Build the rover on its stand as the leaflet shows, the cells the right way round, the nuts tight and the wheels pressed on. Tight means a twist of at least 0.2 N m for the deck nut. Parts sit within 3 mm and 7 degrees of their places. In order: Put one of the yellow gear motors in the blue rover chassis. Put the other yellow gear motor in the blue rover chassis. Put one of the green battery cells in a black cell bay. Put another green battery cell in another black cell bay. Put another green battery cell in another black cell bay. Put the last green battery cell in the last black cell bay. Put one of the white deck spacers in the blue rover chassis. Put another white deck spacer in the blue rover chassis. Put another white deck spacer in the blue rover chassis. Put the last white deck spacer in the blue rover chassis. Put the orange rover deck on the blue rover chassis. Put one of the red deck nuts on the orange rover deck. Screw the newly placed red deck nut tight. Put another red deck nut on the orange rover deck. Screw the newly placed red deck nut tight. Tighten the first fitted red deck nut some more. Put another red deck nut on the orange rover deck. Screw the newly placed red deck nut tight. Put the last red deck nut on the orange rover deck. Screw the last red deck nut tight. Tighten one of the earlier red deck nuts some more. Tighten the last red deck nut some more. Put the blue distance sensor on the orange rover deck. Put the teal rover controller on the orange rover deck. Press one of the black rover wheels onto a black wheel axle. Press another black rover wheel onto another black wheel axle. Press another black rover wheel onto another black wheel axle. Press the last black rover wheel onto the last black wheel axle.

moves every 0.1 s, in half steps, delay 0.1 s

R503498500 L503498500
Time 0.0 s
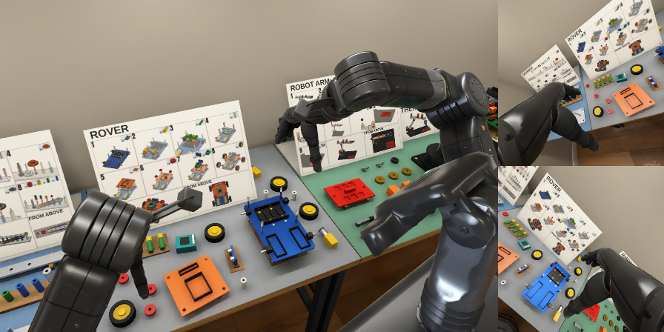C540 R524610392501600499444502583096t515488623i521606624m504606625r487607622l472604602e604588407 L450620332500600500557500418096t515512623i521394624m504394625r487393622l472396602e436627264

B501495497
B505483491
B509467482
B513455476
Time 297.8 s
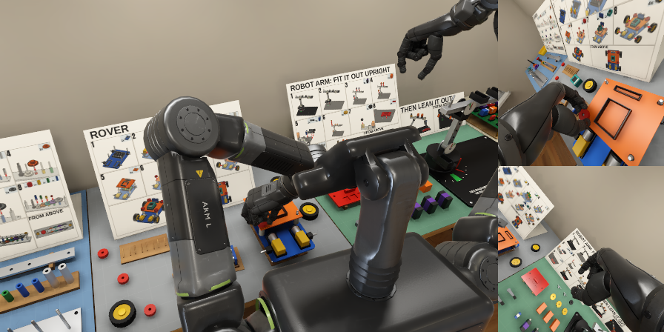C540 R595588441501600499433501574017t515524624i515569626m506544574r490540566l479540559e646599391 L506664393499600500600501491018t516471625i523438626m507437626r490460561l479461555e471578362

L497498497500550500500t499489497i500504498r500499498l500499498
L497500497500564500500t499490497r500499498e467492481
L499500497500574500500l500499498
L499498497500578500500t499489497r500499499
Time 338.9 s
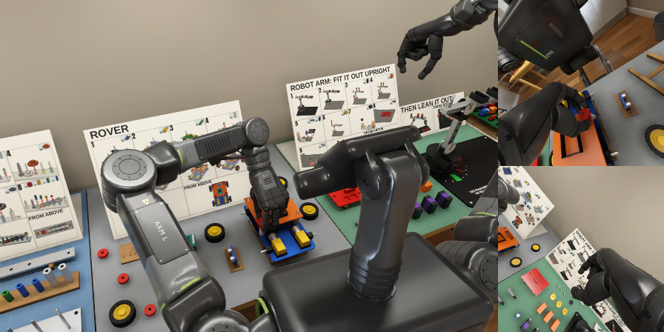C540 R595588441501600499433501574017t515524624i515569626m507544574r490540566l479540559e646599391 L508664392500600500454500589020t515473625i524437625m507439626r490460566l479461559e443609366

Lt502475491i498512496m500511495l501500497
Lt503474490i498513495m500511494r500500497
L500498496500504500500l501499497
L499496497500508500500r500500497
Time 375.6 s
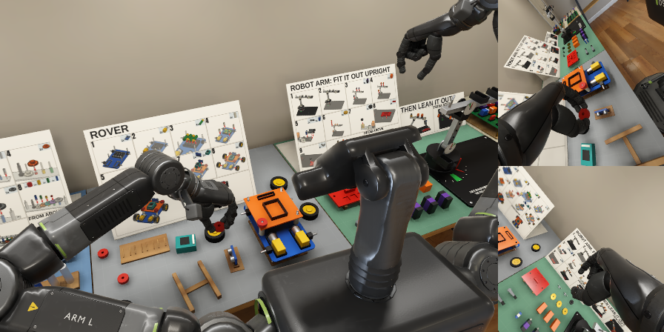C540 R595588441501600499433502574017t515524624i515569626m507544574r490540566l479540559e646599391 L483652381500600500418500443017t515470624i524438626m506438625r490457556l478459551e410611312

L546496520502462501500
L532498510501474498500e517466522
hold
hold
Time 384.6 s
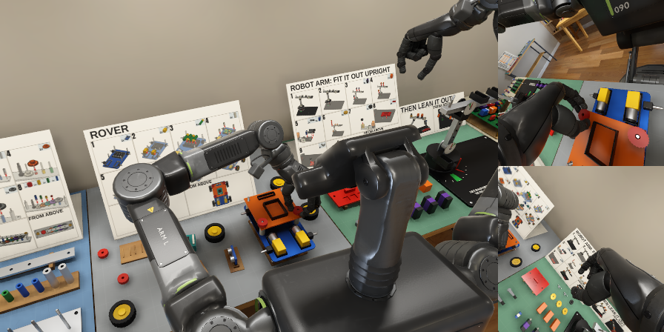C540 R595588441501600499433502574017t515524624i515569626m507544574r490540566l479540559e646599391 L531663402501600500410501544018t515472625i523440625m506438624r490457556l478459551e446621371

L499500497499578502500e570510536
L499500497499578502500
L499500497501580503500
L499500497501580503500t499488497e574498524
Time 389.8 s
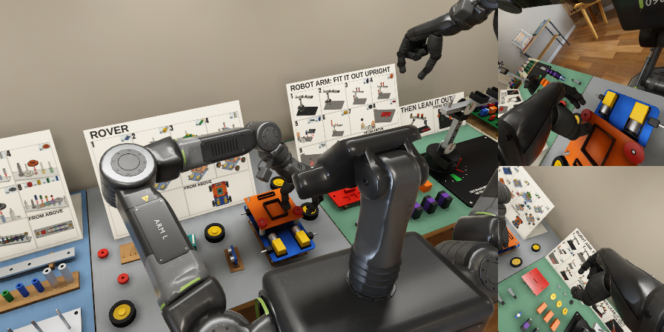C540 R595588441501600499433502574017t515524624i515569626m507544574r490540566l479540559e646598391 L531661402500600500400500506038t515480625i523426626m506427625r490460566l479461560e444605365

L499500497500398500500e540364434
L501498496500400500500
L501496496500402500500e669320413
L499496497503416499500
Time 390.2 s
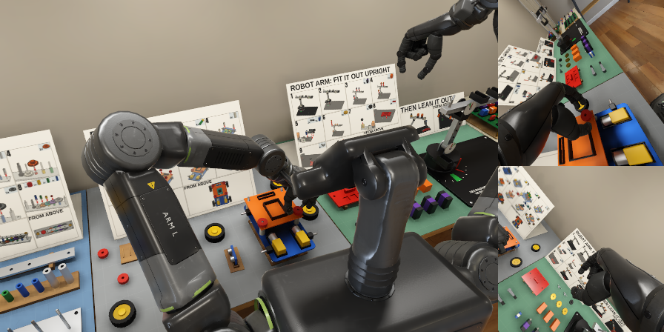C540 R595588441501600499433502574017t515524624i515569626m507544574r490540566l479540559e646599391 L531661403500600500418500442038t515480625i523426626m506427625r490460566l479461560e450580353

L496496500502438501500
L496498500502460501500
L496500500500470500500
L494500498500474500500e560486478
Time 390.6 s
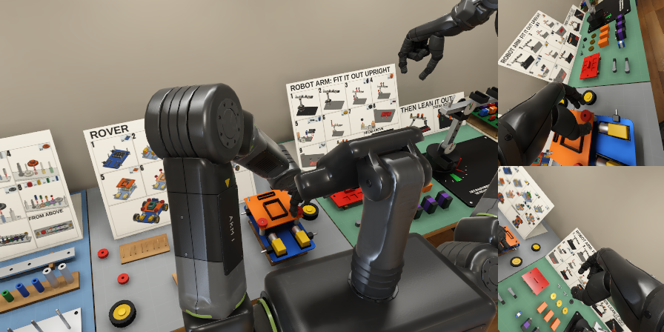C540 R595588441501600499433502574017t515524624i515569626m507544574r490540566l479540559e646599391 L531661403500600500447500415038t515480625i523426626m506427625r490460566l479461560e481559339

L498500495500474500500e527496491
L501498496502474501500e504500500
L501498498502468501500e506502500
L497502501501446498500e518502505
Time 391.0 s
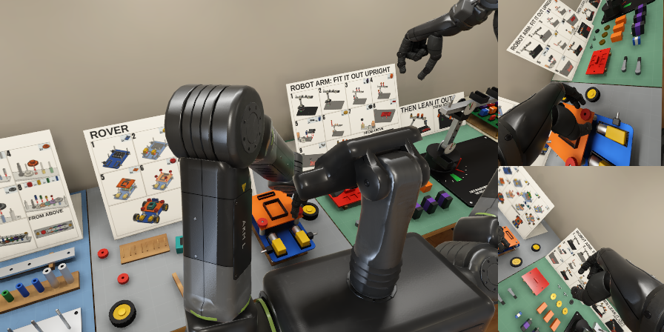C540 R595588441501600499433502574017t515524624i515569626m507544574r490540566l479540559e646599391 L531661403499600501463500407038t515480625i523426626m506427625r490460566l479461560e488557336

L497508501501422498500e521510519
L500510500500412500500e516518536
L501508498500414500500e510526547
L499506497500428500500e505526549
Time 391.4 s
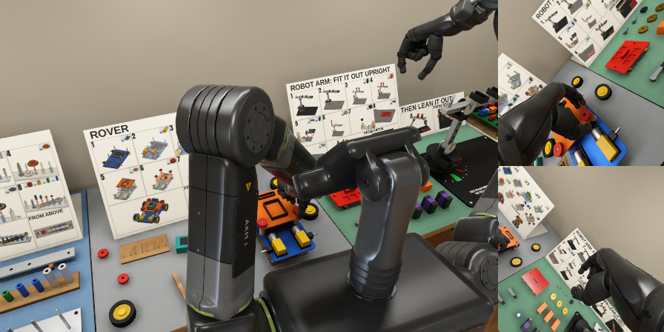C540 R595588441501600499433502574017t515524624i515569626m507544574r490540566l479540559e646599391 L530663403500600500512500401038t515480625i523426626m506427625r490460566l479461560e491559339

L497504497500442500500e499526547
L495500496500458500500e499522536
L497500497500472500500e501516524
L497498497500486500500
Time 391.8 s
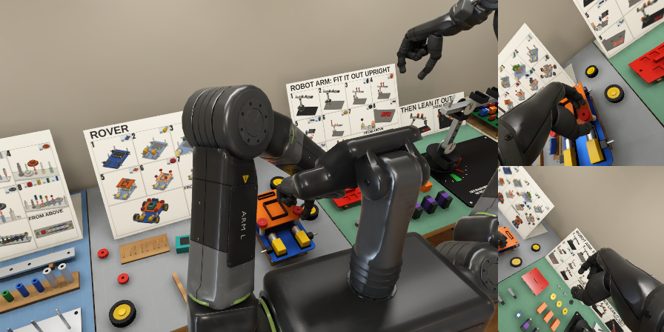C540 R595588441501600499433502574017t515524624i515569626m507544574r490540566l479540559e646598391 L530664403500600500547500412038t515480625i523426626m506427625r490460566l479461560e491563347

L499498497
hold
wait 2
Lt500494500i500506500m500504501e498504506
L501498498e494508510
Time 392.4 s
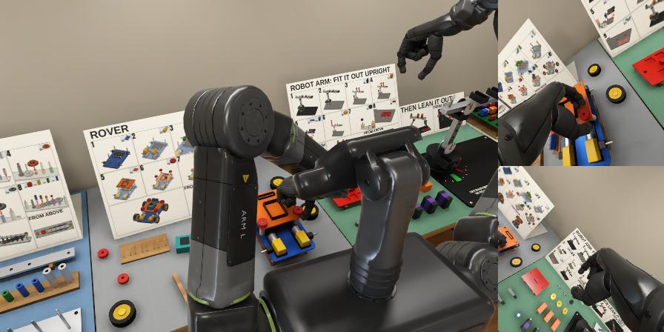C540 R595588441501600499433502574017t515524624i515569626m507544574r490540566l479540559e646599391 L530664403500600500551500414038t515480625i523426626m506427625r490460566l479461560e491564349

Lt500494500i500506500m500505500
Lt500495500i500507500m500506500e497506507
Lt499495500i500506500m500506500
Lt499500500i500507500m500506500
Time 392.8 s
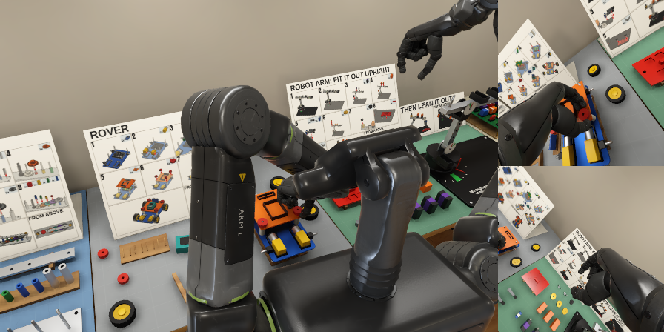C540 R595588441501600499433502574017t515524624i515569626m507544574r490540566l479540559e646599391 L530664403500600500551500414026t516473625i523433626m506432626r490460566l479461560e490565350

Li500507499m500506499
Li500502499m500506499
Lt500495499i500503499m500501499
L501498496t501489498i499504499m500501499r500500499l500500499e495508509
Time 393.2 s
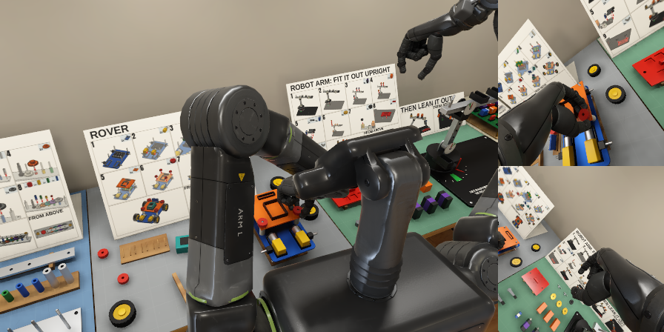C540 R595588441501600499433502574017t515524624i515569626m507544574r490540566l479540559e646598391 L530664403500600500551501414020t515474625i524439626m506438626r490460566l479461560e490565350

Lt501488497i499505499m500502499r500500497l500500497
Li499506498m500504498
L499498497t500491498r500500497e500504506
Lr500500497l501499497
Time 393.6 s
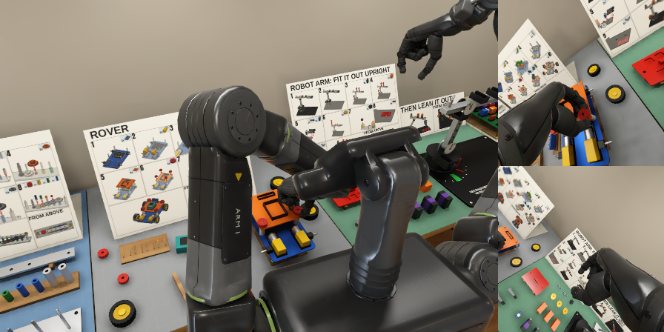C540 R595588441501600499433502574017t515524624i515569626m507544574r490540566l479540559e646599391 L530664403500600500551500414018t515471624i524438626m506437625r490460563l479461557e489566351

L499498497500502500500m500504499
L500498496500510500500t501491498r500500497e486506508
L500498496500522500500r500500497l500500498e462514515
L500498496500534500500e435526524
